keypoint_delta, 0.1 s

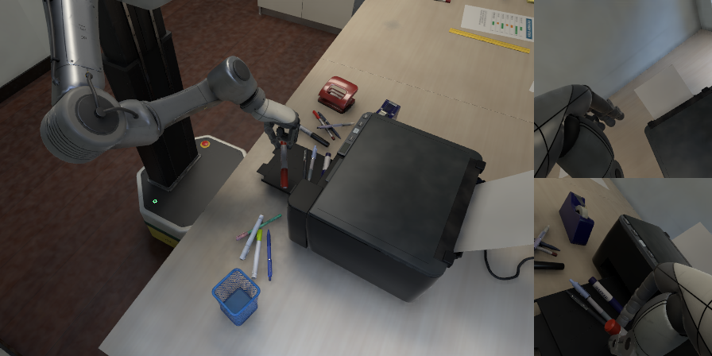R 43 695 645, 8 99 -14, 99 -9 -8, 4, tips 16 36 134, 17 64 136, 7 48 71, -11 45 63. L 250 265 676, 0 100 0, -88 0 48, 104, tips 9 10 133, 25 -112 135, 6 -113 135, -11 -113 131. Camera 829, 0 79 61, 100 0 0

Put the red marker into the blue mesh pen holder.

R488490484512500509503500508t501511497i502489496m500500498r500501498 L500500500
